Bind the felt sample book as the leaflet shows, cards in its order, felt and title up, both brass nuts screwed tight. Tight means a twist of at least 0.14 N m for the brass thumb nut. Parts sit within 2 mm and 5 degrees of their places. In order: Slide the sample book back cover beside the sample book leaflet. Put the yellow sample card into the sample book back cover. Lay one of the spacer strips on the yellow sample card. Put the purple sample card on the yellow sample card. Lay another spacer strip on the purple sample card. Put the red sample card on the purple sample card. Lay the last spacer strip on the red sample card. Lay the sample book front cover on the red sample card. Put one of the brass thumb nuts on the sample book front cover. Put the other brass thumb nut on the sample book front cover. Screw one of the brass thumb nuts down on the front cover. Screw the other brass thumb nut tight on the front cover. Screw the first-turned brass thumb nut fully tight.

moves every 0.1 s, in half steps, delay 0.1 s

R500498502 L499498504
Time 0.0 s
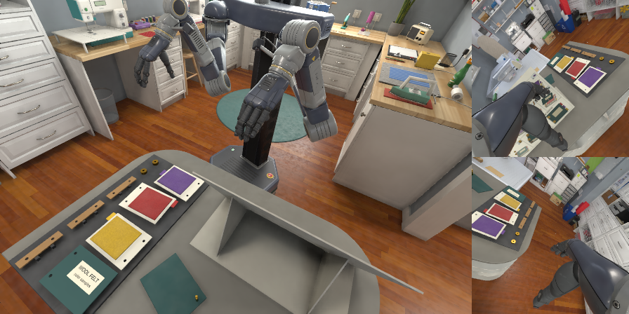C543 R438589438500600500430500428096t515488623i521606624m504606625r487607622l472604602e491603468 L520586371500600500570500572096t515512623i521394624m504394625r487393622l472396602e579600395

R499494504 L499494504
R499484504e500486500 L500482502e500484500
R499470504e502470502 L500468502e500470502
R502456502e500458500 L501456504e500458502
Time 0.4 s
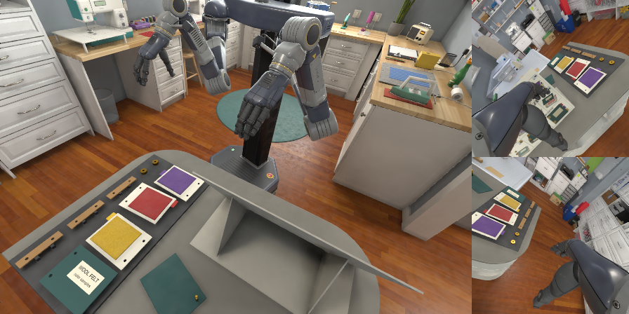C543 R438585438500600500430500428096t515488623i521606624m504606625r487607622l472604602e491599468 L520582371500600500570500572096t515512623i521394624m504394625r487393622l472396602e579596395

R501446504e497450495 L501446504e499450496
R499448504e497450495 L500446502e497450495
R500456502e498456500 L500456502e498458500
R500458502e500460500 L499458504e500460500
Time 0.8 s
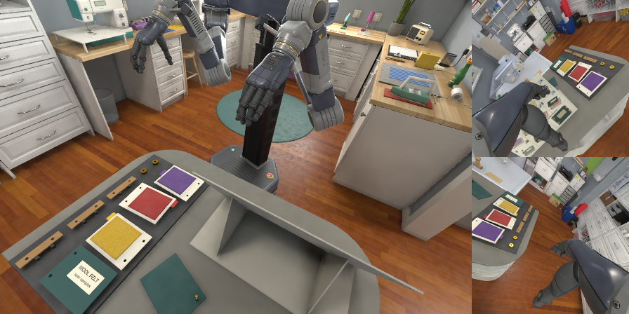C543 R438574438500600500430500428096t515488623i521606624m504606625r487607622l472604602e490589467 L520572371500600500570500571096t515512623i521394624m504394625r487393622l472396602e578586395

R500460502e500460500 L501458504e500460500
R501460504e500462500 L501458504e500462500
R501462504e500464502 L500460502e500464502
R500460502e500462502 L500460502e500462502
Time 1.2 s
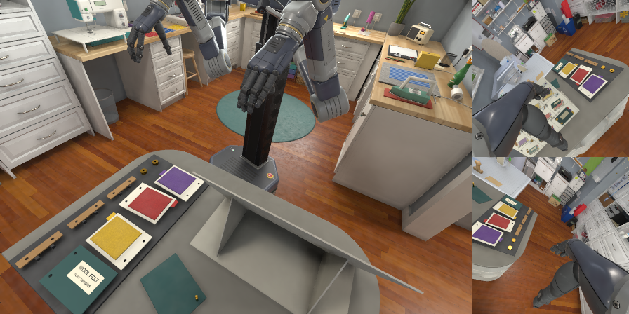C543 R438565438500600500430500428096t515488623i521606624m504606625r487607622l472604602e490580467 L520563371500600500570500572096t515512623i521394624m504394625r487393622l472396602e578577394

R500464502e504464503 L499464504e501464504
R499476504e503474505 L501476504e503476505
hold
hold
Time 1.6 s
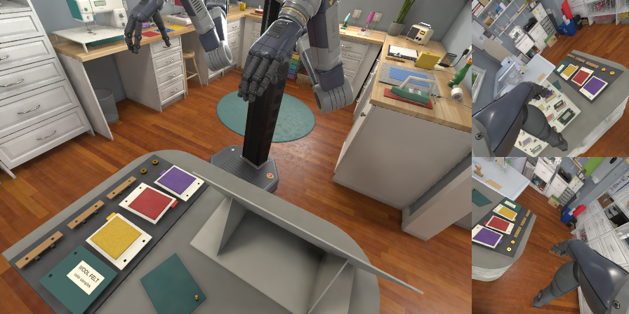C543 R438560438500600500430500428096t515488623i521606624m504606625r487607622l472604602e491575468 L520558371500600500570500572096t515512623i521394624m504394625r487393622l472396602e579572395

hold
hold
L499496504
R501498504 B500500501
B502499506
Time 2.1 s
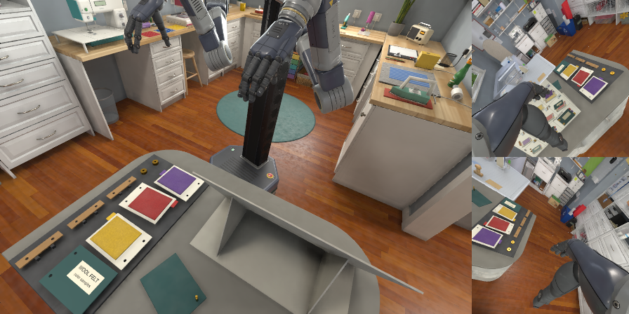C543 R438560438500600500430500428096t515488623i521606624m504606625r487607622l472604602e491575468 L520558371500600500570500572096t515512623i521394624m504394625r487393622l472396602e579572395

B505497516
B509494526
B512492535
B515491544
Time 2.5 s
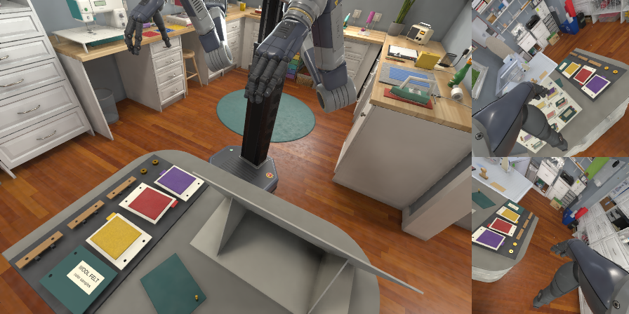C543 R440560432500600500434500425096t515488623i521606624m504606625r487607622l472604602e490575464 L525558369500600500566500575096t515512623i521394624m504394625r487393622l472396602e583571398

B517489552
B520488559
B522487566
B524486571
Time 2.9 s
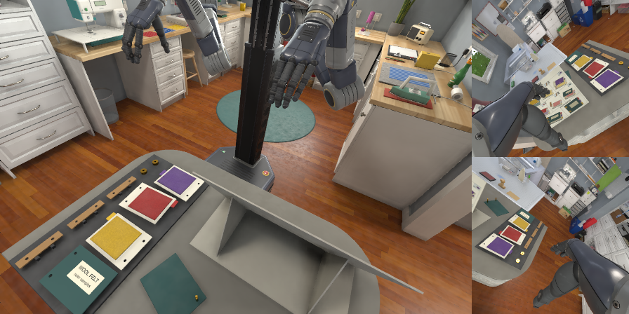C543 R444560417500600500446500416096t515488623i521606624m504606625r487607622l472604602e490575457 L537558367500600500555500584096t515512623i521394624m504394625r487393622l472396602e590571403

B525485575
B526484578
B527484580
B528484581
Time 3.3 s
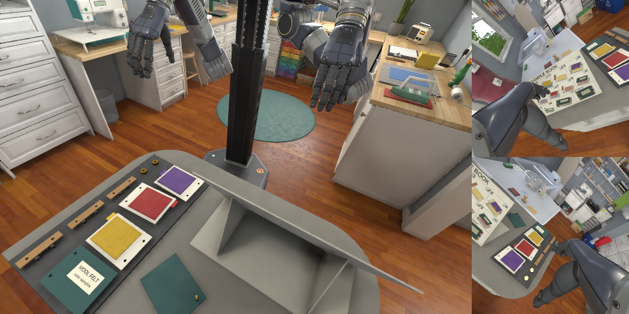C543 R456561395500600500466500406096t515488623i521606624m504606625r487607622l472604602e491575444 L558558367500600500534500594096t515512623i521394624m504394625r487393622l472396602e601572414

B527484580
B526485578
B525485574
B524486570
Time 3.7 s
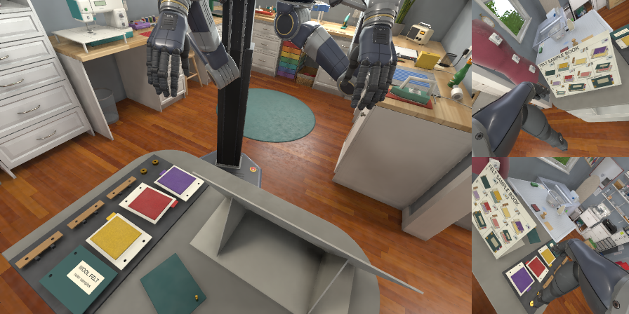C543 R473561375500600500489500401096t515488623i521606624m504606625r487607622l472604602e496575431 L579558372500600500511500599096t515512623i521394624m504394625r487393622l472396602e610572428

B522487565
B519488558
B517489550
B514491542
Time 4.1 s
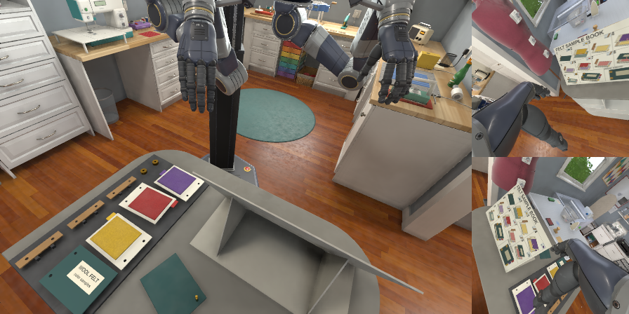C543 R493561361500600500511500401096t515488623i521606624m504606625r487607622l472604602e504575420 L597558381500600500489500599096t515512623i521394624m504394625r487393622l472396602e615572444

B511493534
B508495524
B505497514
hold
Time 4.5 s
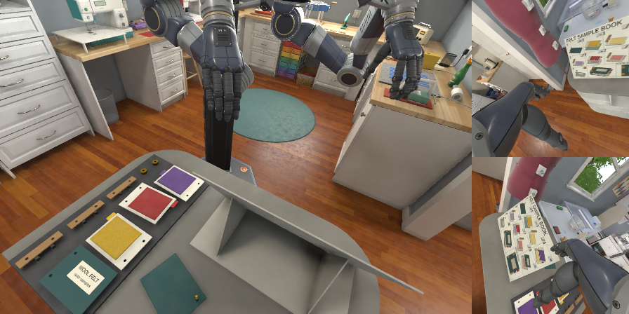C543 R502560356500600500520500402096t515488623i521606624m504606625r487607622l472604602e507575417 L603558386500600500480500598096t515512623i521394624m504394625r487393622l472396602e616572448

hold
hold
hold
hold
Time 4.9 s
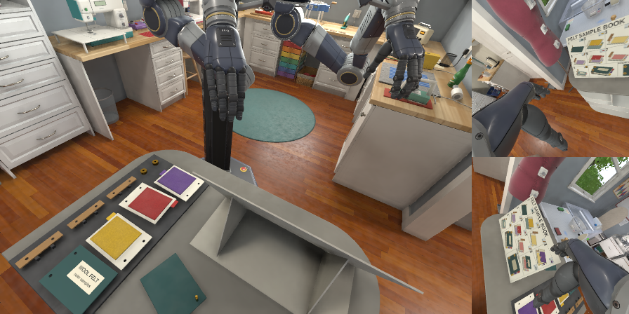C543 R502560356500600500521500402096t515488623i521606624m504606625r487607622l472604602e507575416 L604558387500600500480500598096t515512623i521394624m504394625r487393622l472396602e616571449

hold
R496496499498500500500
R493490495494502499500
R490482486491504496500e489502484
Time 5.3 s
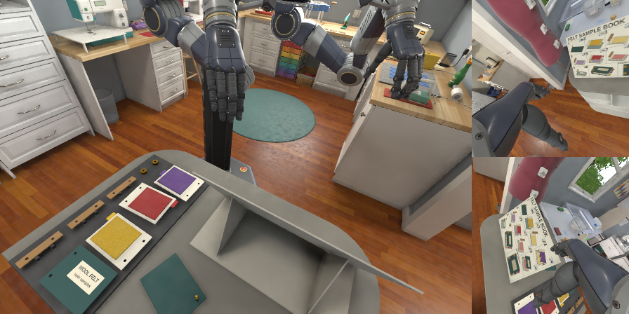C543 R502560356500600499520499402096t515488623i521606624m504606625r487607622l472604602e507575416 L604558386500600500480500598096t515512623i521394624m504394625r487393622l472396602e616571449

R488474479487506495500e483502472
R485466473482506497500e478502467
R484458468478508496500e474502465
R480452464477510494500e467502459
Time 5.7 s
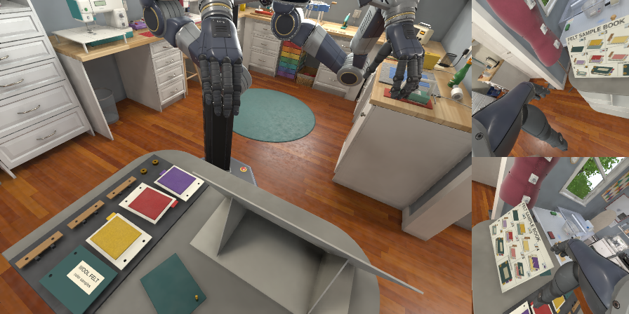C543 R500554350502599488516488402096t515488623i521606624m504606625r487607622l472604602e502575409 L604558386500600500480500598096t515512623i521394624m504394625r487393622l472396602e616571449

R478448463473510493500e460504454
R477442461471508494500e452504450
R474438463468508496500e445504449
R476436463466506496500e436502449
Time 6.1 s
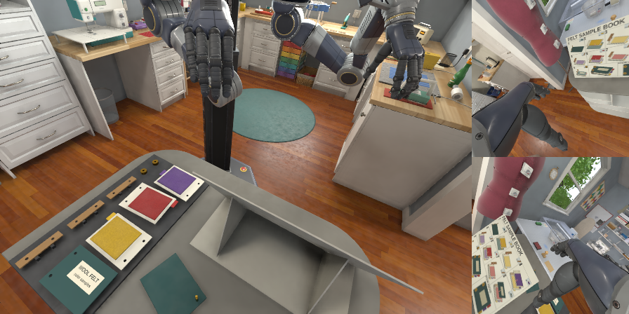C543 R497544341504595471509470405096t515488623i521606624m504606625r487607622l472604602e495575401 L604558386500600500480500598096t515512623i521394624m504394625r487393622l472396602e616572449

R478440467466504496500e428504450
R481444472468504496500e420502450
R482450474470502496500e413500453
R486460475474500499500e406498460
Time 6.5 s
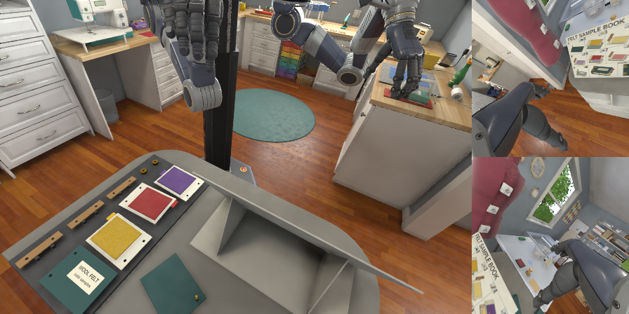C543 R492530333505585448504448415096t515488623i521606624m504606625r487607622l472604602e480575390 L604558386500600500480500598096t515512623i521394624m504394625r487393622l472396602e616572449

R488472477478498500500e400498467
R489486482482496501500e395498474
R491502482487494502500e392496482
R489520482493492503500e388496491
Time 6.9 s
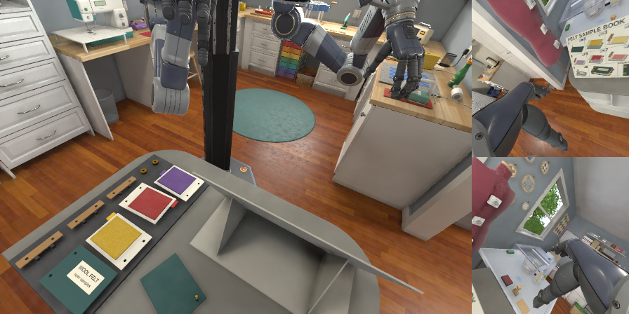C543 R490524326505574433506433426096t515488623i521606624m504606625r487607622l472604602e453574381 L604558386500600500480500598096t515512623i521394624m504394625r487393622l472396602e616572449

R487540483500492502500e386496501
R481558484506494501500e388496511
R474574485512496500500e390494520
R468588488519496497500e395492529
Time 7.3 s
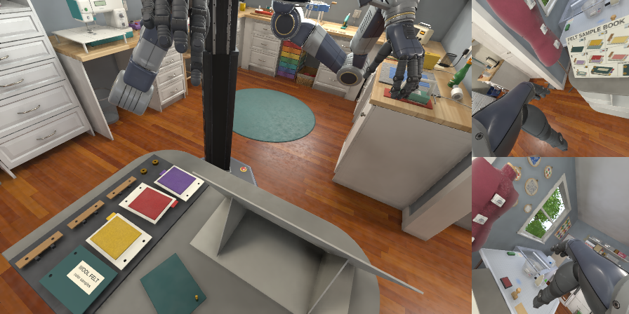C543 R488534322507575435510434425096t515488623i521606624m504606625r487607622l472604602e429573383 L604558386500600500480500598096t515512623i521394624m504394625r487393622l472396602e616572449

R461598493523498494500e400492536
R453606499528502493500e407492541
R448610506530506491500e416490547
R445610512532508490500e423490551
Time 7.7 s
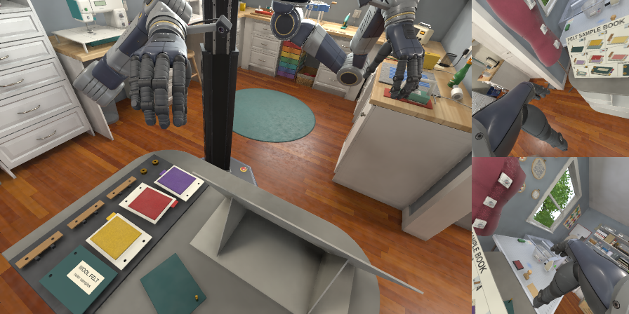C543 R480554321509584447509446416096t515488623i521606624m504606625r487607622l472604602e413571389 L604558386500600500480500598096t515512623i521394624m504394625r487393622l472396602e616572449

R441608519533510488500e431490552
R442602528533512486500e439490554
R445592532531514486500e448490551
R449586535529514487500e454492548
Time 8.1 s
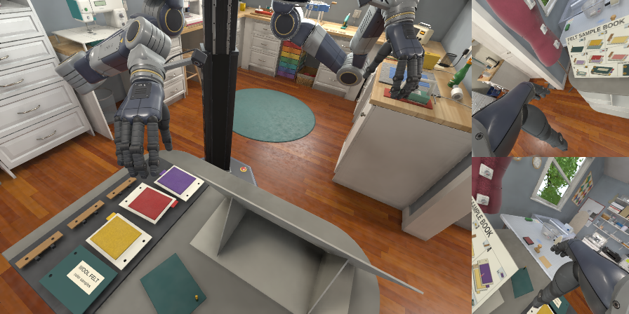C543 R468578325514594468498468405096t515488623i521606624m504606625r487607622l472604602e397570401 L604558386500600500480500598096t515512623i521394624m504394625r487393622l472396602e616571449

R453576536527514487500e461492544
R459564533525514486500e470492539
R465554532520514490500e477494534
R472544529516512491500e480494529
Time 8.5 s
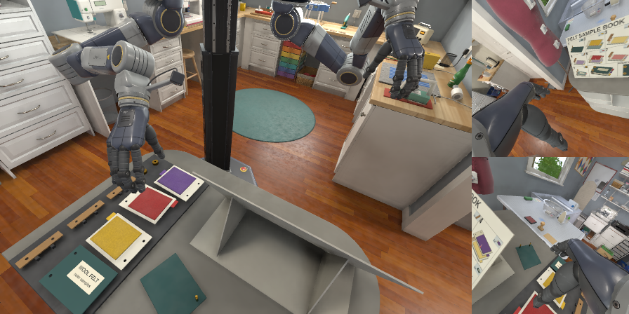C543 R458597334522597487484490402096t515488623i521606624m504606625r487607622l472604602e387568413 L603558386500600500480500598096t515512623i521394624m504394625r487393622l472396602e616571449

R479532525514508492500e486496522
R485522515509506496500e492496513
R492512509505504497500
hold
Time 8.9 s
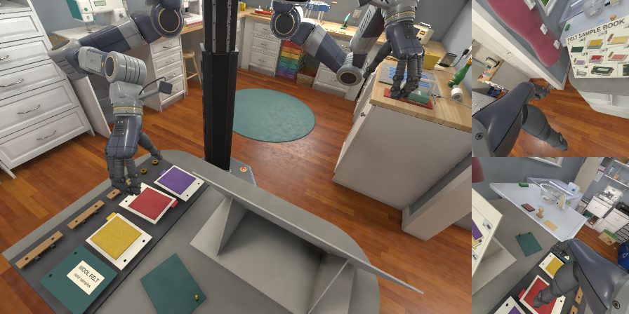C543 R454603339527596494478500403096t515488623i521606624m504606625r487607622l472604602e385567417 L603558386500600500480500598096t515512623i521394624m504394625r487393622l472396602e616572449

hold
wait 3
R499498504
hold
hold
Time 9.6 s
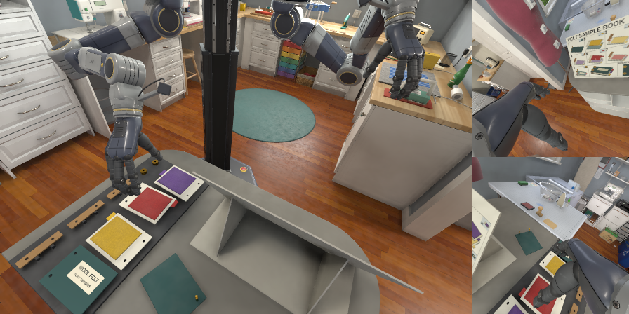C543 R454603339527596494477500403096t515488623i521606624m504606625r487607622l472604602e385567417 L603558386500600500480500598096t515512623i521394624m504394625r487393622l472396602e616571449

R500498502
Rm500498500
Ri498500500m500481499r500489501l500498501
Ri496500500m500456485r500458494l502476507
Ri495500500m502445462r502437467l506446496
Rm502459456r503449448l507439468
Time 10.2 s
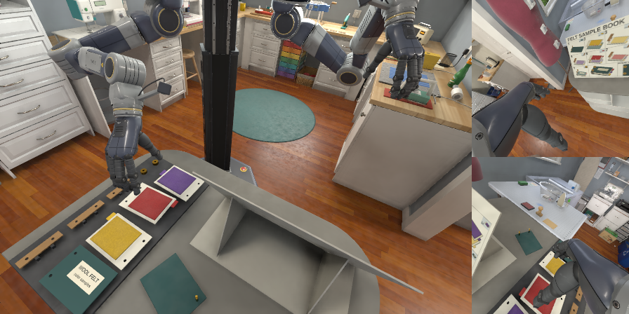C543 R454603339527596494477500403086t515488623i518605624m504572617r487577620l473589608e385567417 L603558386500600500480500598096t515512623i521394624m504394625r487393622l472396602e616571449

Ri498500500m502483469r502477457l505461455
Rm501496487l501490465
Rm500499494l500501484
Rm500500496r500500498
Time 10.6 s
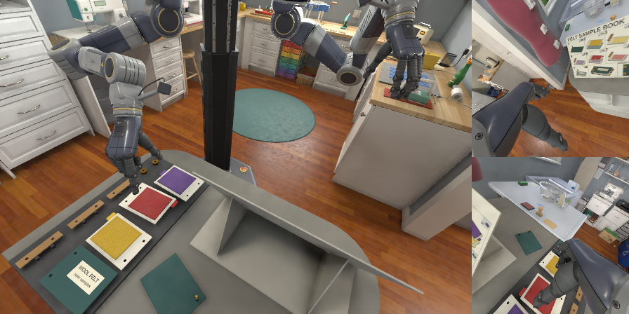C543 R454603339527596494477500403072t515488623i516605624m506544578r490539571l478539564e385567417 L603558386500600500480500598096t515512623i521394624m504394625r487393622l472396602e616571449

R499502496498502500500m500500497r500501495l501500497
R498508487498506498500r500500498
R499520471498512491500r500500498
R501532453494520487500r500500499
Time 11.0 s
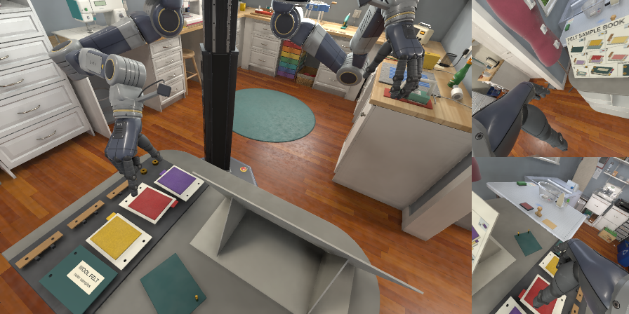C543 R454605337528596492474500403072t515488623i515606624m506544575r490540567l479539560e386570417 L603558386500600500480500598096t515512623i521394624m504394625r487393622l472396602e616571449

R501540443491526484500e527540485
R499540439491528484500e531540486
R502542437491528482500e538542483
R506544436489528482500e542542481
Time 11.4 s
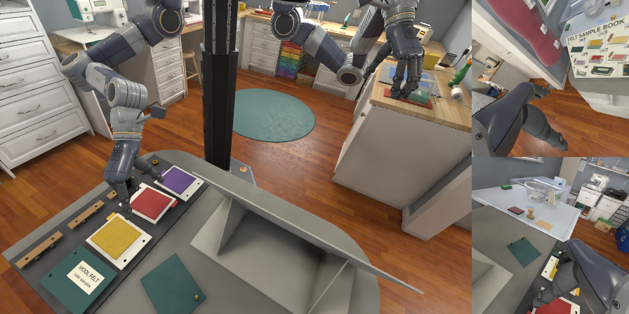C543 R454613323537591481456499410072t515488623i515606624m506544575r490540567l479539560e393579413 L603558386500600500480500598096t515512623i521394624m504394625r487393622l472396602e616571449

R512548437489528484500e549544477
R520552437488530486500e557542470
R530556437490530486500e566538466
R538558438490528488500e574532461
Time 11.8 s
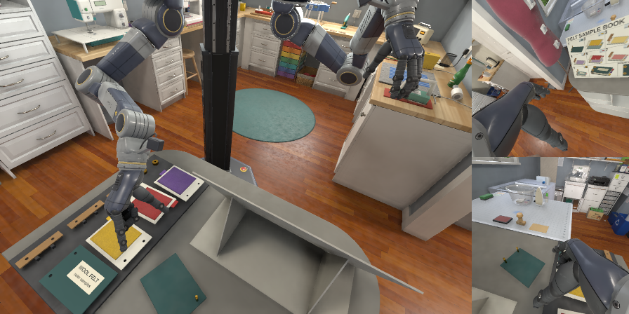C543 R457622310542585468440499420072t515488623i515606624m506544575r490540567l479539560e401585409 L603558386500600500480500598096t515512623i521394624m504394625r487393622l472396602e616572449

R541558445489524492500e573522461
R538554452491518494500e566512462
R527542464495512495500
R516532479
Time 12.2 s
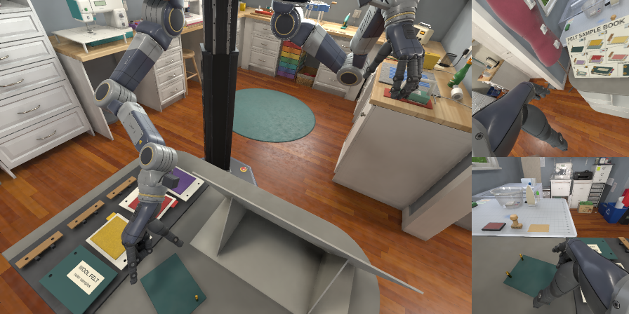C543 R466636296541580456427500432072t515488623i515606624m506544575r490540567l479539560e418590400 L604558386500600500480500598096t515512623i521394624m504394625r487393622l472396602e616571449

R508522491498504500500
R502510498
R500504502
hold
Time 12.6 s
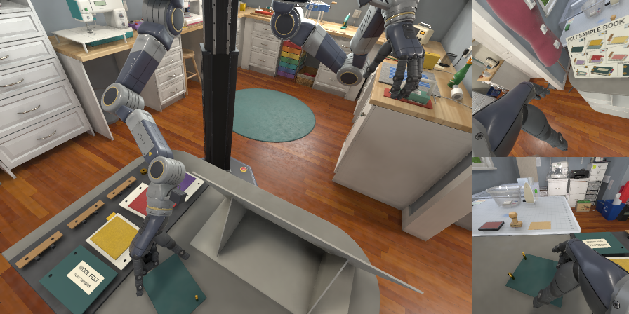C543 R468641294541579454425500433072t515488623i515606624m506544575r490540567l479539560e421591399 L604558386500600500480500598096t515512623i521394624m504394625r487393622l472396602e616572449

R498500502
hold
hold
R500500502
R502510498
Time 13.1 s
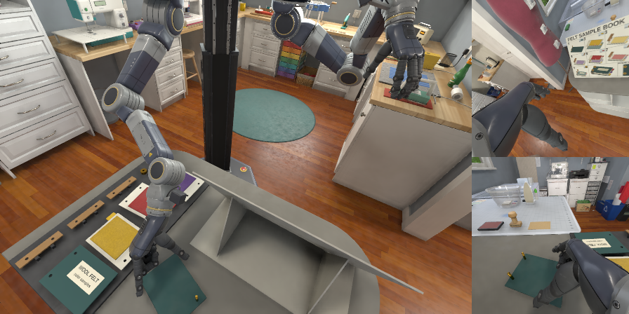C543 R468641294541579454425500433072t515488623i515606624m506544575r490540567l479539560e421591399 L604558386500600500480500598096t515512623i521394624m504394625r487393622l472396602e616572449

R503522494
R503528494
R502530498
R502526500
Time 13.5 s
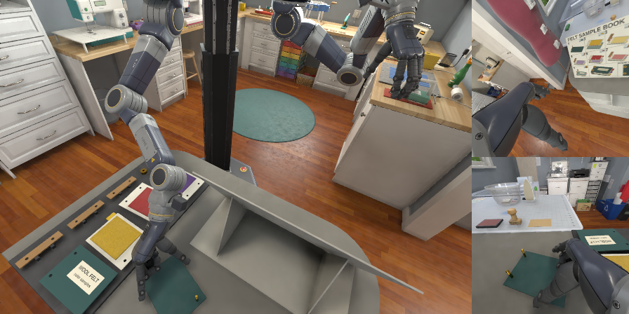C543 R469647293541579454425500433072t515488623i515606624m506544575r490540567l479539560e424592398 L604558386500600500480500598096t515512623i521394624m504394625r487393622l472396602e616572449

R500518502
R498508502
R500502502
hold
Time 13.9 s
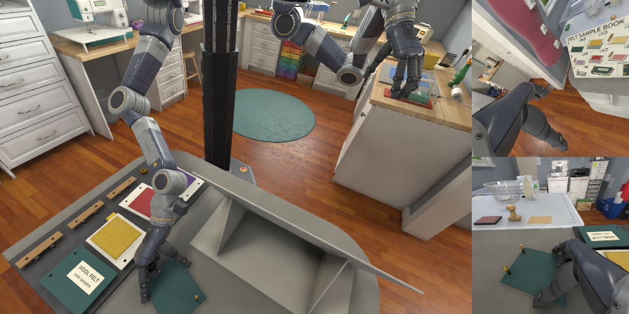C543 R469650293541579454425500433072t516488623i515605624m506544575r490540567l479539560e426593398 L604558386500600500480500598096t515512623i521394624m504394625r487393622l472396602e616572449

hold
Rt500504501i500496501
Rt500505501
Ri499496501
Rt499506501i500495501
Rt499510502i500490502m500500498r500501498l500500499
Rt499513503i500487503m500500497r500500497l500500497
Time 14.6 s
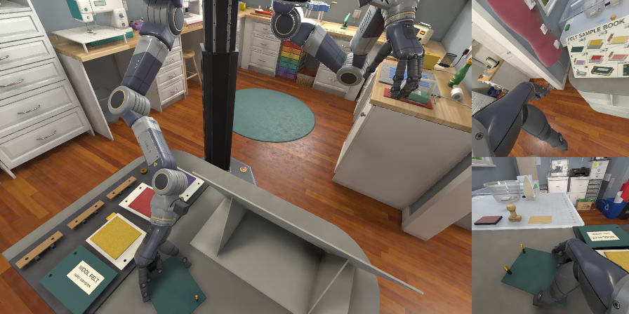C543 R469649293541579454425500433066t516491624i516601625m506544574r490540566l479539560e426592398 L604558386500600500480500598096t515512623i521394624m504394625r487393622l472396602e616572449

Rt499510502i500491502m500500497r500500497
R498502502500498500500t498507501i499494501m500500497r500500497l501500497
R498502500502494502500t498509502i499492501m500500497r500500497
R498502500503490505500t498510502i499491501m500500497r500500497l501501498
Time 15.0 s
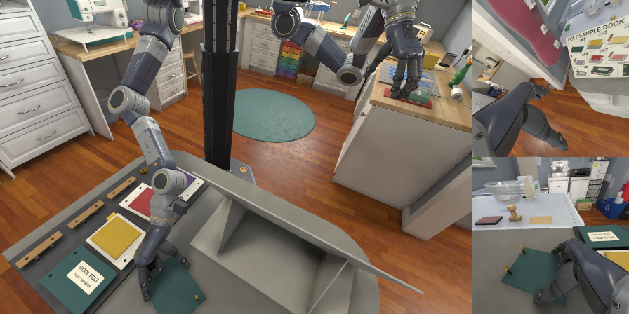C543 R469649293541579455427499432065t517492624i515600625m506544570r490540562l479539556e425592398 L604558386500600500480500598096t515512623i521394624m504394625r487393622l472396602e616572449

R496500499503488507500t498509502i500492502m500500497l500501498e492486490
R494502499502484509500t497507501i501494501m500500497r500501498
R494502497504480513500t496506501i501495501m500500499
R494502497505476515500t495506501i501494501r500501500
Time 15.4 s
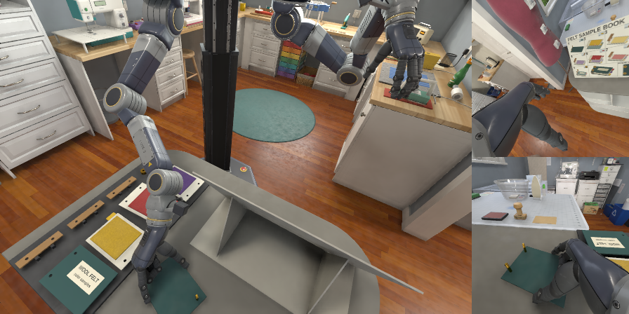C543 R468649292541583461435497424063t519493624i515598625m506544567r490541560l479540554e423589396 L604558386500600500480500598096t515512623i521394624m504394625r487393622l472396602e616572449

R494502497505472517500t496506501i500496501m500500501l500500501
R493502497505468519500t496504501m500500502
R493504497505468519500t495503500i500501500r500500501
R493504497504468521500t494502500m500500502r500500502l501499502e494466478
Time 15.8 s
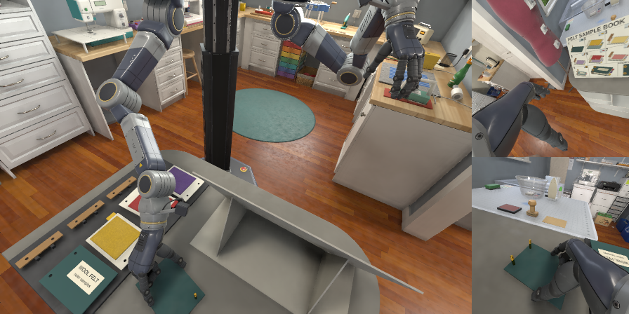C543 R468649291538589473453493412060t523495625i515595626m506544568r490541560l478540555e421584393 L604558386500600500480500598096t515512623i521394624m504394625r487393622l472396602e616572449

R493504497504466521500t492500499i500505499m500500506r500499505l500499504e496464477
R493504497502466521500l500499504e498468479
R492506499500468522500t490500500r500500502l500500502
R492506499500468522500t489501500r500500501l501500501
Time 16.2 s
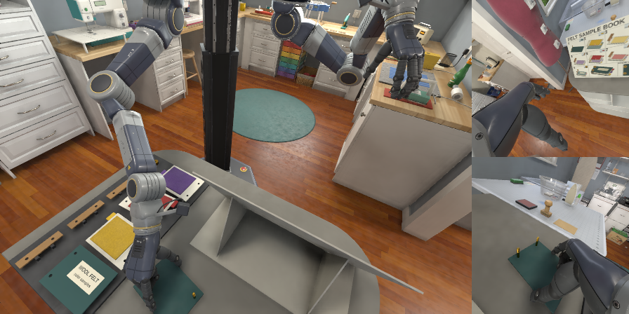C543 R468648291531593482474491404063t523493624i515599625m506544574r490540565l478539559e420578390 L604558387500600500480500598096t515512623i521394624m504394625r487393622l472396602e616572449

R492508500500466522500t487502500r500500501
R490508500500466522500t486503500
R490508500498468522500t485503500
R490508500496468522500t484504500
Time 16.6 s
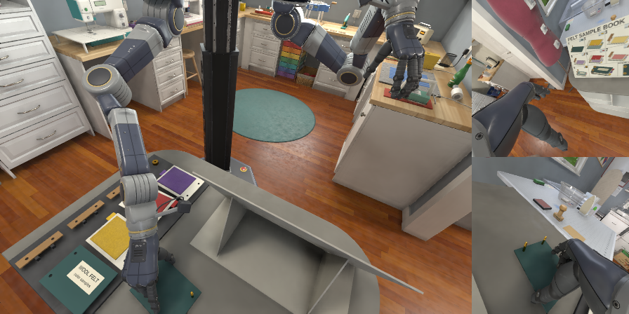C543 R467648290519598490501490401065t519491624i515600625m506544574r490540566l479539559e421572386 L604558387500600500480500598096t515512623i521394624m504394625r487393622l472396602e616572449

R492510500496466522500t486505500
R492510500496466520500t488506500
R491510502496466520500t491507500
R493508503494466519500t495507501
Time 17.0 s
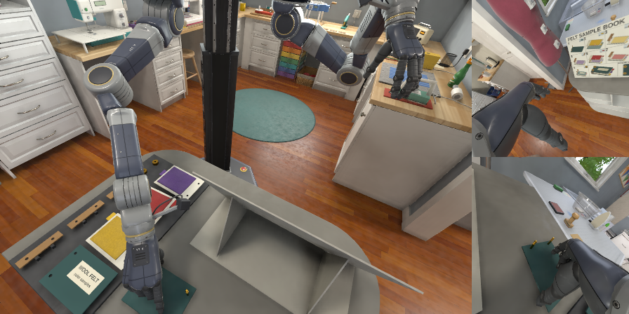C543 R466648290507599493526491404064t509493623i515600625m506544574r490540566l479539559e423572385 L604558386500600500480500598096t515512623i521394624m504394625r487393622l472396602e616572449

R495508505492466519500t497507501
R493508507492466519500t499506501e504504501
R493508507493466517500t500506501e504504501
R493508505493466517500t501505501
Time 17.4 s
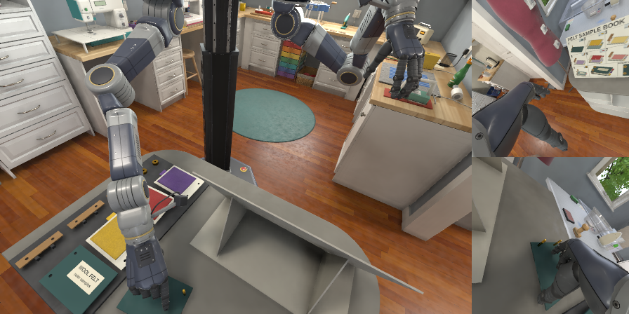C543 R465648291495599490550493414061t509496624i515600625m506544574r490540566l479539559e424572384 L604558387500600500480500598096t515512623i521394624m504394625r487393622l472396602e616571449

R495508507493468517500t502504501
R495506507491468517500
R493506507491468515500t501502500
R495504507492470513500t501501500
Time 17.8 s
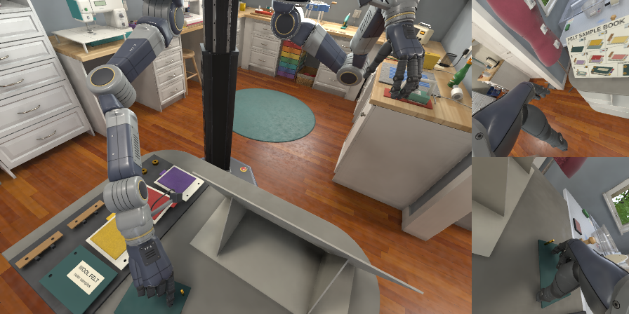C543 R465648291487598484567497426060t512497625i515600625m506544574r490540566l479539559e424572384 L604558386500600500480500598096t515512623i521394624m504394625r487393622l472396602e616572449

R497504507494476511500t501500500
R497504507495482507500t501499500i501498501
R497504507495484505500
R497504507497486506500t500498500i502497501
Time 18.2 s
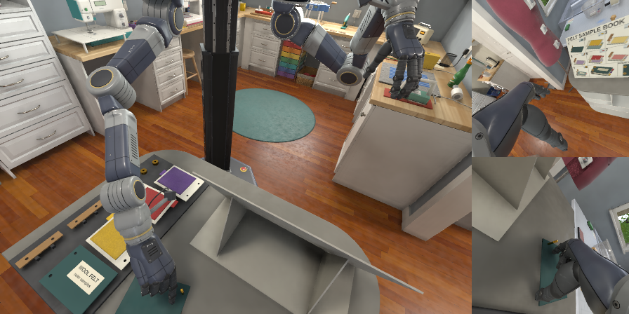C543 R464648291483596476579499438060t515497625i514601625m506544574r490540566l479539559e423574386 L604558386500600500480500598096t515512623i521394624m504394625r487393622l472396602e616571449

R499504506499492504500i502497501
R499504506t499498499
Ri503496501
Rt498498499
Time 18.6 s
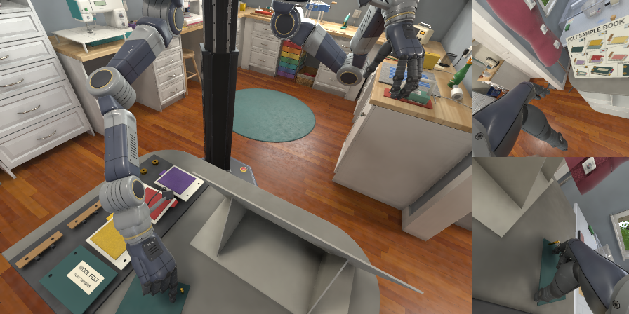C543 R464648291482595475580499441062t516495624i514601625m506544574r490540566l479539559e423574386 L604558386500600500480500598096t515512623i521394624m504394625r487393622l472396602e616571449

hold
R499500506i504495502
R499492506
R499480504t500500501i503495502
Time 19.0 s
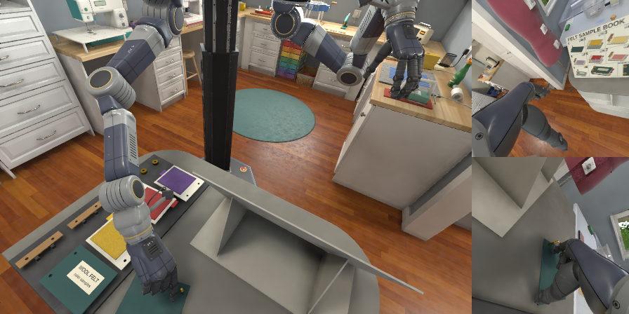C543 R464648292482595475581499441062t514494624i516599626m506544574r490540566l479539559e422574386 L604558386500600500480500598096t515512623i521394624m504394625r487393622l472396602e616572449

R502466502
R519456497504502499500t501501500i498501499e501470484
R538452493507506497500i498503499e519466477
R547464490507506495500e535476478
